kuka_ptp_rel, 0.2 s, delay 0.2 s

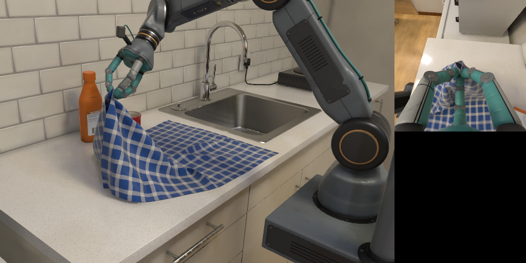R joints -10 32 81 25 84 -8, 577 277 1151, -7 72 -69, 90 -26 -36, 0, tips 0 -10 146, 5 5 145, -6 3 144. Torso joints 536. Camera -139 882 1412, 56 -74 -36, -78 -62 5

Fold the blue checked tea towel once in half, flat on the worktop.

PTP_REL {A1 4.69, A2 -0.27, A3 -1.67, A4 -1.87, A5 7.37, A6 -4.84}
GRIP(0.0)
